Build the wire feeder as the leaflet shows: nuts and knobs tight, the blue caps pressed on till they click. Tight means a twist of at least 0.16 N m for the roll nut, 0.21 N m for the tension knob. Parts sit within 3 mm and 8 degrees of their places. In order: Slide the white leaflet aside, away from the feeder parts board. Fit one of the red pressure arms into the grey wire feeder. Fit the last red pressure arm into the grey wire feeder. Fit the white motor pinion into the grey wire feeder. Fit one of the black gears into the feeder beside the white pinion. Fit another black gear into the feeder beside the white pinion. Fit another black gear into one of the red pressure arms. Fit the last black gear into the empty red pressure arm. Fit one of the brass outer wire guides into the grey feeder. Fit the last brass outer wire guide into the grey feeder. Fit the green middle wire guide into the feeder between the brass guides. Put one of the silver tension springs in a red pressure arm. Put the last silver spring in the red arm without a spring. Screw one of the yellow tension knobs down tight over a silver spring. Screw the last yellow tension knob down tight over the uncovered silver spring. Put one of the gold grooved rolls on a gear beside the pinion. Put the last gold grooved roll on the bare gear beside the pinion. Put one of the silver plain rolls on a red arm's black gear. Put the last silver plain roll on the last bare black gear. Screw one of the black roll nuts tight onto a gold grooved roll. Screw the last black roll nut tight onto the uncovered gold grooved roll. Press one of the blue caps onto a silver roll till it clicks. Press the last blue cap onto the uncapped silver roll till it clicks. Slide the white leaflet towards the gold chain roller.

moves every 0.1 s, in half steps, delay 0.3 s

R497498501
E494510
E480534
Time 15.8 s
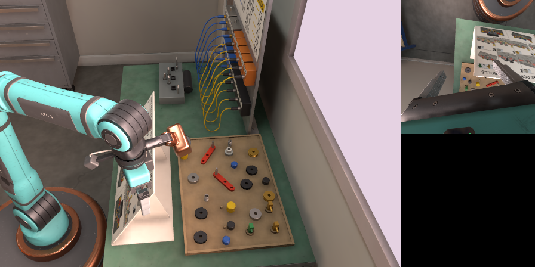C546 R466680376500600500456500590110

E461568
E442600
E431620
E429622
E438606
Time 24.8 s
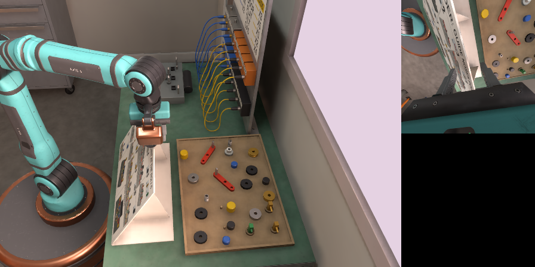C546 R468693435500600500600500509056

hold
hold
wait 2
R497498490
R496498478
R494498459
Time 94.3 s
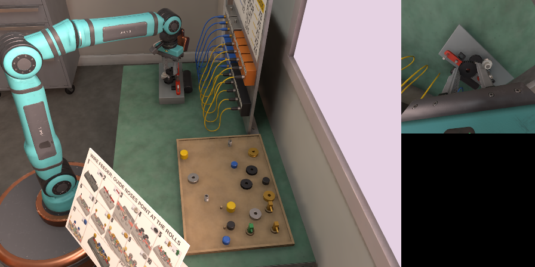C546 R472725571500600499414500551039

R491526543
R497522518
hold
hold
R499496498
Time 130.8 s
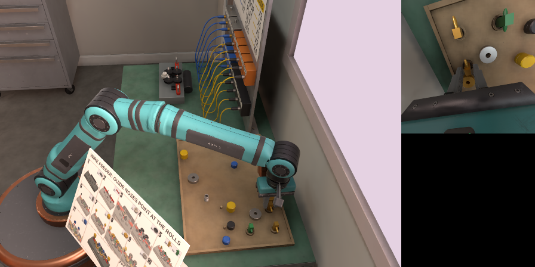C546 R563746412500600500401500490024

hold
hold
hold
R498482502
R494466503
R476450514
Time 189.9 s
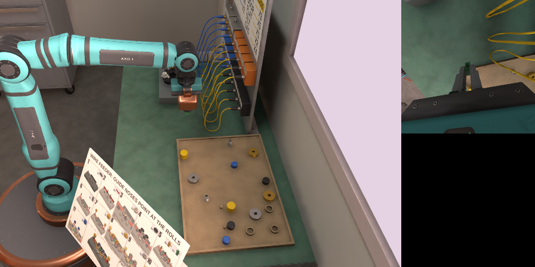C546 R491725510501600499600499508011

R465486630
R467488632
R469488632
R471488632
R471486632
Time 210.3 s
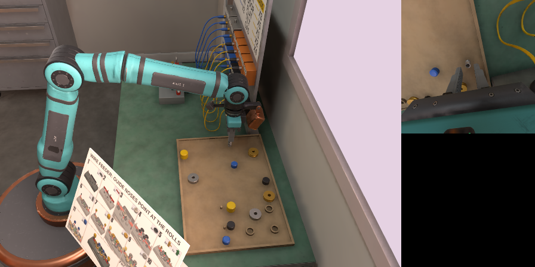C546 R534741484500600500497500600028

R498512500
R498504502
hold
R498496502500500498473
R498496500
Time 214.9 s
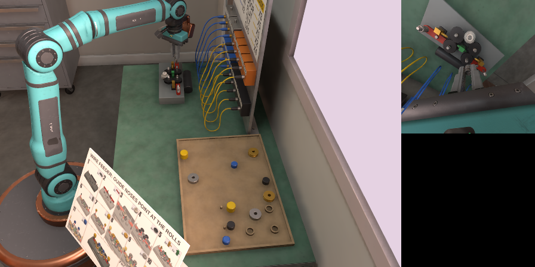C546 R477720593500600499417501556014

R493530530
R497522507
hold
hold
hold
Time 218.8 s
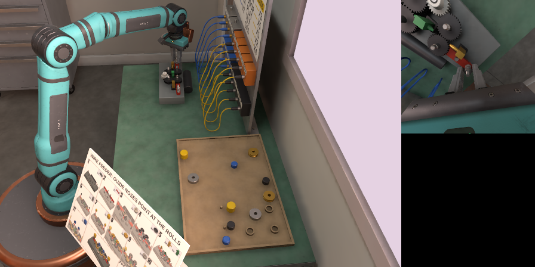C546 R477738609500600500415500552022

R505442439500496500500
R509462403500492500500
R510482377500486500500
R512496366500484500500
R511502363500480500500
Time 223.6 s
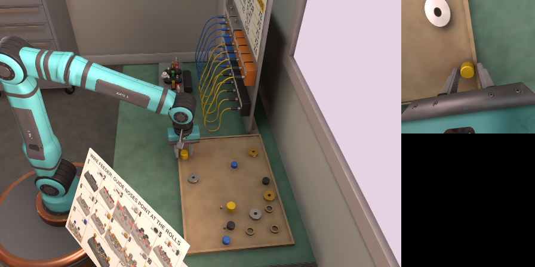C546 R490749469500600500401500486042

hold
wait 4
R498478500
R498458502
R496436512
R494428529498498500500
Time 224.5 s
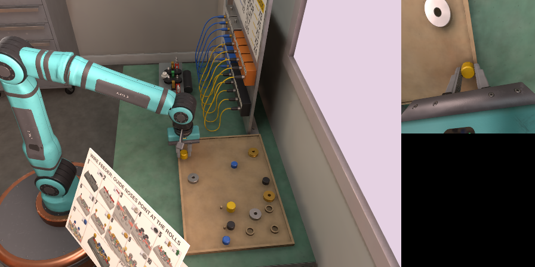C546 R490749469500600500401500486029

R491434563498490500500
R489448595500480500500
R486464617500468500500
R486472626502460500500
R486478626502456500500
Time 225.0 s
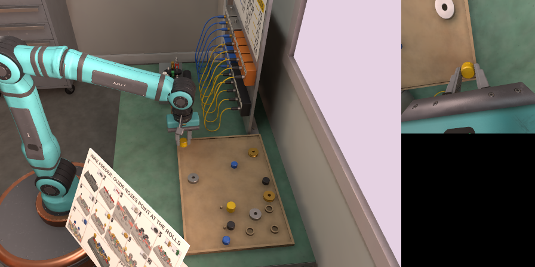C546 R489736475500600499401500483029

R485480627502454501500
R485482627502452501500
R487482626503452499500
R486482626503454499500
R488480626502454501500
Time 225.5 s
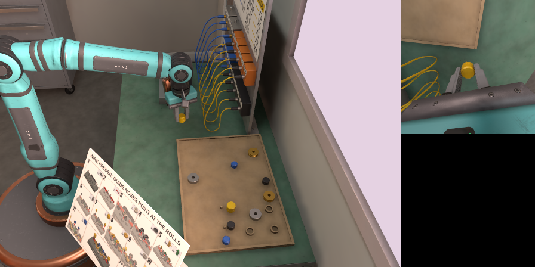C546 R487731502500600499411499454029

R485480627502454501500
R486480627500452500500
R486482626501452499500
R486482627503452500500
R487482625501454502500
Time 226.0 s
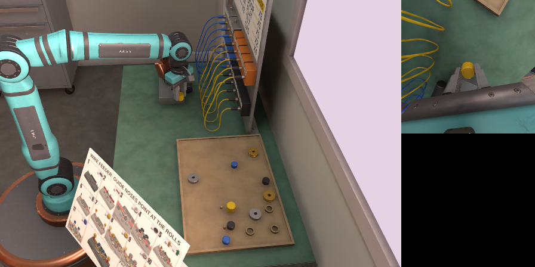C546 R484727530500600499433499426029

R486482626501454502500
R487482626500454500500
R487482626502452499500
R487482626502452499500
R487482626502454501500
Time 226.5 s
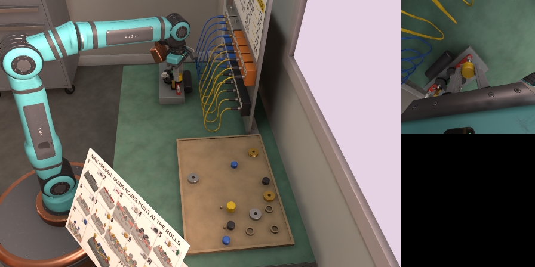C546 R481723558500600499463499407029

R486480625502454502500
R487482625502454500500
R487484625500460500500
R486492620500466500500
R488512599500478500500
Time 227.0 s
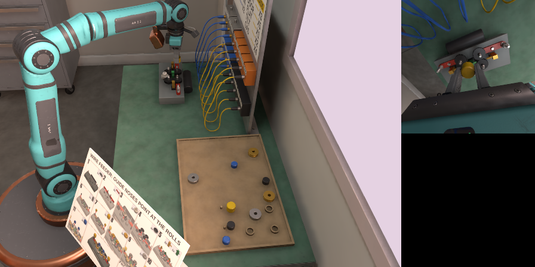C546 R479719586500600500498500400029

R491530571502488500500
R496540538
R500538514
R500524500
hold
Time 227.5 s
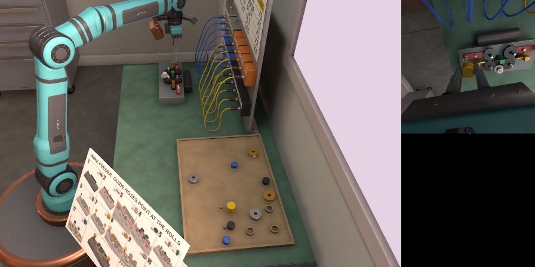C546 R476721608500600499518499402029

R498500498
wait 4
R501496494
hold
hold
R499496496
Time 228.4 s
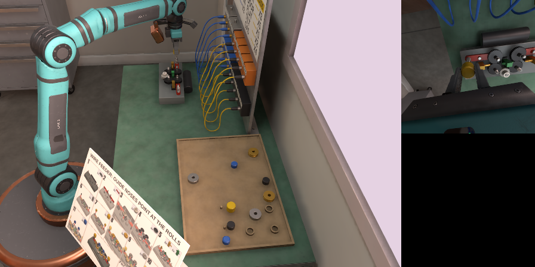C546 R476726610500600500518500402029

hold
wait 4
R498506498
R498512498
R498518498
R498516498
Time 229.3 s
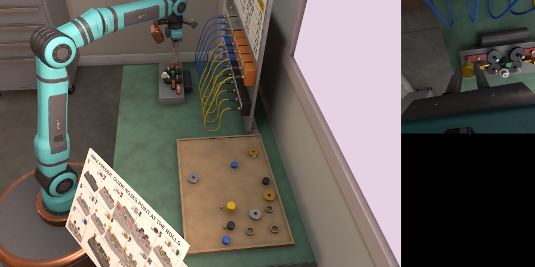C546 R476726609500600500518500402029

R498514498
R498512498
hold
hold
hold
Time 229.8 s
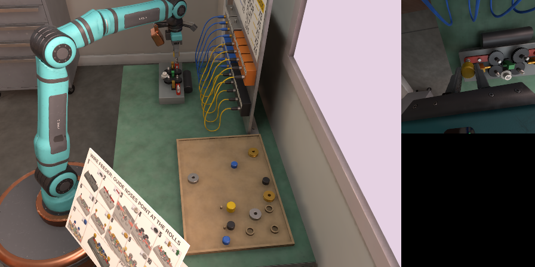C546 R476730609500600500518500402029

R498502498500542500500
R498502498500586500500
R499502496500620500500
R498502496500628500500
R499502496500628500500
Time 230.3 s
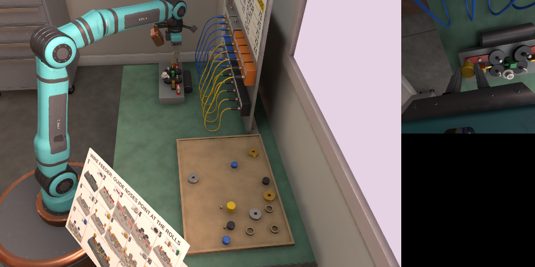C546 R476730609500600500506500400029

R498502496500628500500
R499500496500628500500
R497500494500630500500
R497500493500630500500
R498500495500630500500
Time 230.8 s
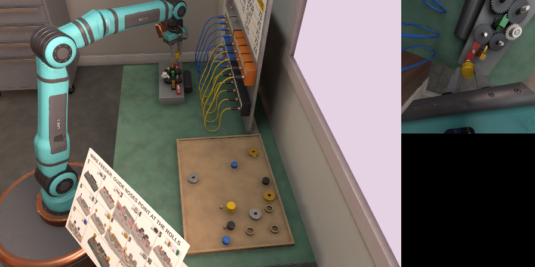C546 R476730609500600500422500438029

R497500493500628500500
R496500494500628500500
R497500495500628500500
R495500493500628500500
R495500493498630501500
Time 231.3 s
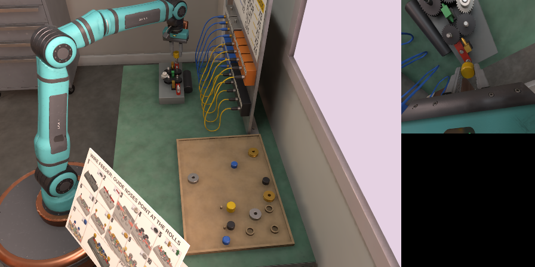C546 R477730609500600500405500531029

R494500494499630501500
R494500494499630502500
R493500495499628502500
R495500495500628502500
R494500496500628502500
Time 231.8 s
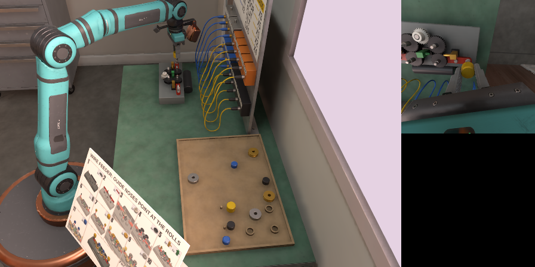C546 R477730609501600500473500596029

R495500497500628502500
R494500496501628502500
R493500497501628502500
R494500497501630501500
R494500498502630501500
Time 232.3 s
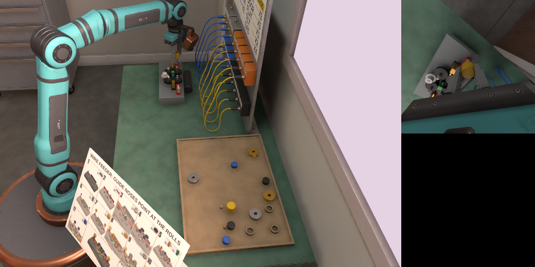C546 R477730609501600500564500577029

R496500498502624501500
R496500499500602500500
R496500498500576500500
R496500499500544500500
hold
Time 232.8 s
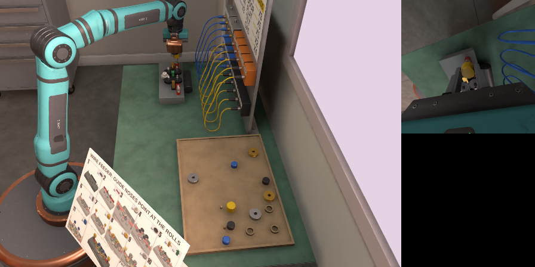C546 R477731609501600500600499491029

hold
hold
R497500499500502500510
R497500499500502500508
hold
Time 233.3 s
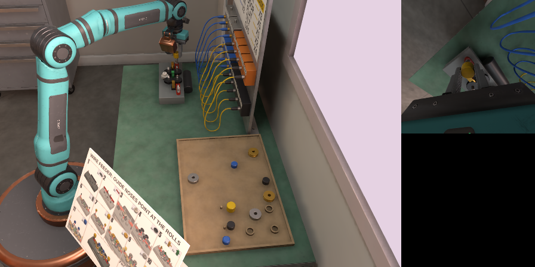C546 R476731609500600500594499466029

hold
R499496496500492500500
R499496496500454500500
R499496496500412500500
R499496498501380502500
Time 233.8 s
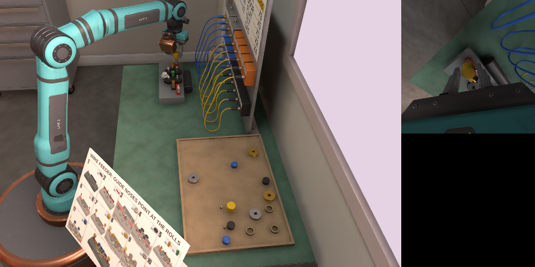C546 R476731609500600499594500465037

R500498498500370500500
R500498498500368500500
R499498498502368501500
R499496497502368501500
R500496497500368500500
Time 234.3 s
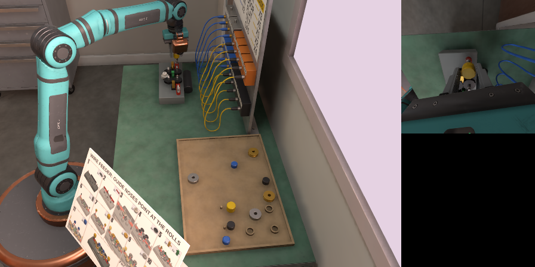C546 R476731609500600499593500537037

R499496498500368500500
R497498499500368500500
R499498498502368499500
R500498496502368500500
R499496496502368500500
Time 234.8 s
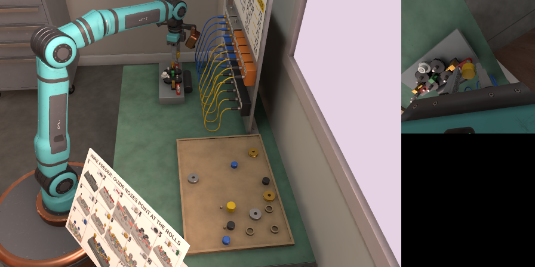C546 R476731609500600499518501598037

R499496497500368500500
R499496497500368500500
R500498497500368500500
R498498497500368500500
R499498498500368500500
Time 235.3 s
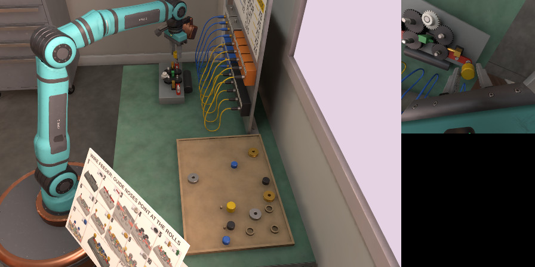C546 R476731609500600500426500567037

R500496498500368502500
R500496498500368502500
R498498498500368502500
R499498497500368500500
R499498497500368500500
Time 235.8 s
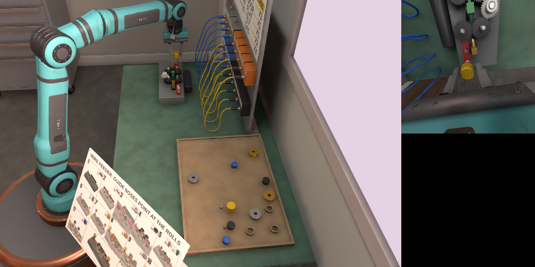C546 R476731609500600500404500472037

R500496497500374500500
R499496498500394500500
R499496498500422500500
R500496498500456500500
R502496496
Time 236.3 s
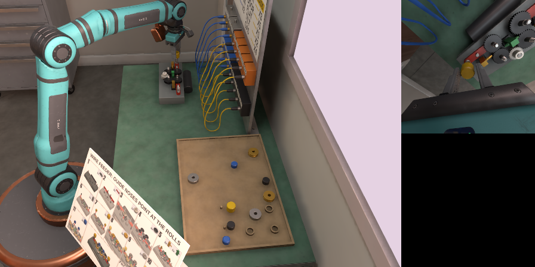C546 R476731609500600500471500404037

hold
hold
R500498498500500500463
hold
hold
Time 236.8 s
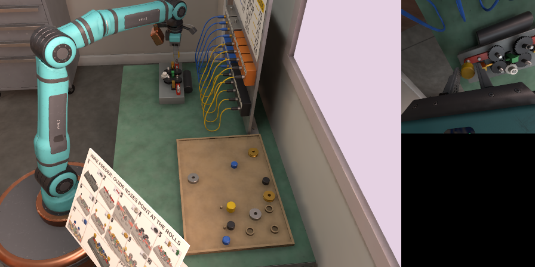C546 R477731609500600500497500400037

hold
R500498496500508500500
R500498496500544500500
R500498496500586500500
R500498496500616500500
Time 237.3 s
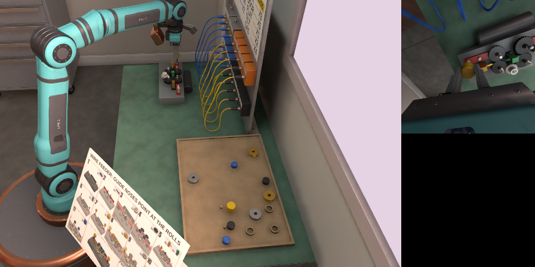C546 R477731609500600500497500400029

R499498496500626500500
R498498496500628500500
R499498496500628500500
R500498497500628500500
R499496497500628500500
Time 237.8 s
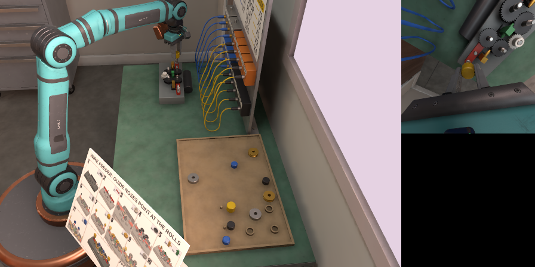C546 R477731609500600500434500425029

R500496496500628500500
R499496496500628498500
R500496496500628498500
R499496496500628500500
R498496496500628500500
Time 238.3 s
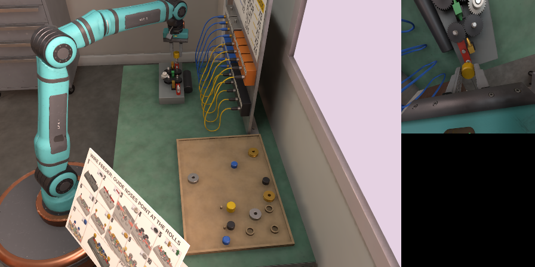C546 R477731609500600500401500513029

R499496496500628500500
R498496496499628499500
R499496497498628499500
R500496496500628500500
R499496496500628500500
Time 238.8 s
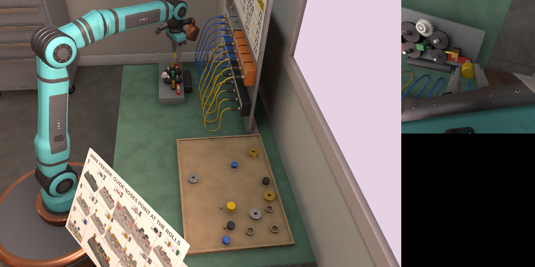C546 R477731609500600500456500590029

R500496496500626498500
R499496496500626498500
R498496496500626500500
R499496496500628500500
R498496496500628500500
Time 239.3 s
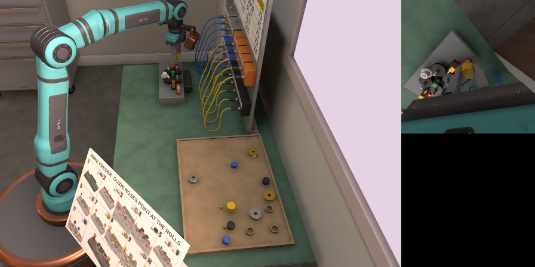C546 R477731609500600500550500587029

R499496497498628499500
R499496497498628499500
R499496496500624500500
R500496496500602500500
R499496496500574500500
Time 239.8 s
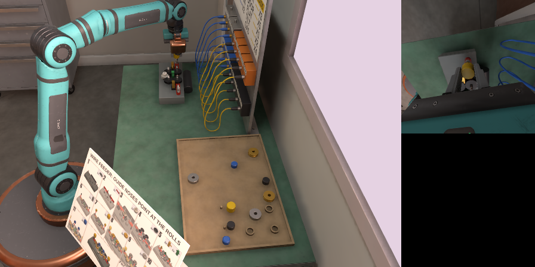C546 R477731609500600500600500507029

R499496496500542500500
hold
hold
hold
R500496496500500500510
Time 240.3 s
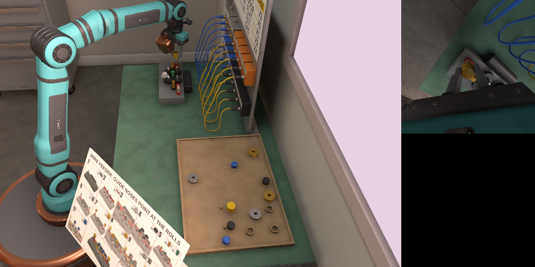C546 R477731609500600500585500447029

R500496496500500500508
hold
hold
R499496498500492500500
R499496498500456500500
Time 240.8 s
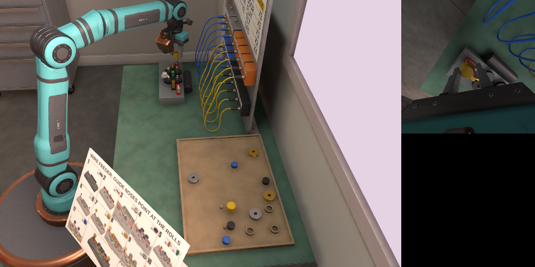C546 R477731609500600500584500446037

R499496498500414500500
R499498498500384500500
R499498498500374500500
R500498498500372500500
R498496498500372500500
R499496498500372500500
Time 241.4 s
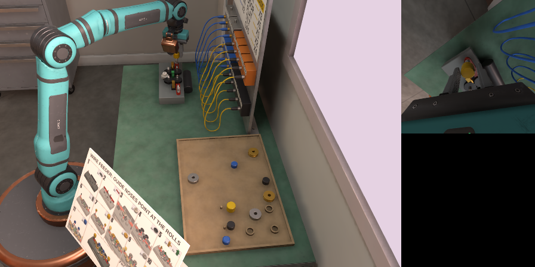C546 R477731609500600500599500485037

R499496497500374500500
R500498497501374498500
R499498499501372499500
R498498497502372499500
R499496496500372500500
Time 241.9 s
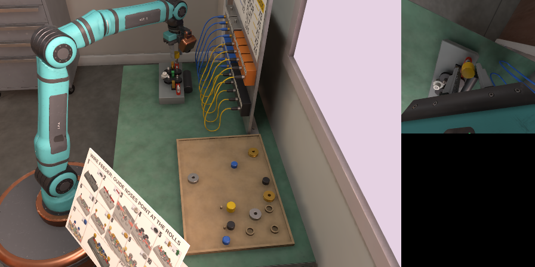C546 R477731609500600500568501574037

R499496496500374500500
R500496498500372500500
R499498498500372500500
R499498497500372500500
R500498497500374500500
